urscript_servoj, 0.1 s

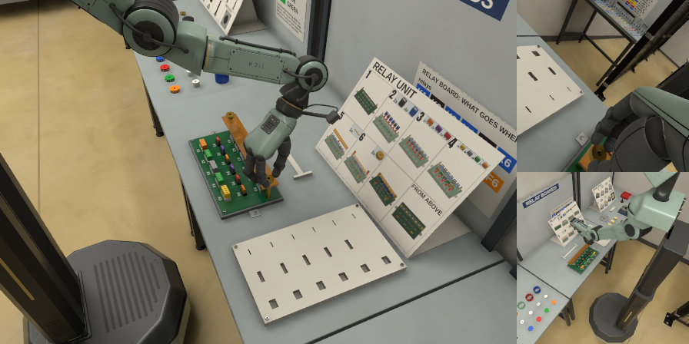R joints 21 40 35 -20 -107 147, 535 -267 92, 0 0 -100, -98 -20 0, 20, tips 19 35 149, 32 74 150, 8 75 149, -14 51 67. Torso joints 813. Base. Camera 228 -876 784, 30 64 -71, 91 -42 -1
servoj([0.3700, 0.7048, 0.6133, -0.3531, -1.8637, 2.5593])
rq_move(210)
set_thumb([0.019, 0.035, 0.149])
set_index([0.032, 0.074, 0.150])
set_middle([0.008, 0.075, 0.149])
set_ring([-0.014, 0.051, 0.067])
set_torso([0.813])
set_base([0.000, 0.000, 0.0000])

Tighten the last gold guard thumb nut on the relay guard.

servoj([0.3390, 0.6051, 0.7996, -0.4517, -1.8736, 2.3522])
rq_move(205)
set_thumb([0.019, 0.033, 0.149])
set_index([0.032, 0.076, 0.150])
set_middle([0.008, 0.078, 0.149])
set_base([0.000, 0.000, 0.0001])
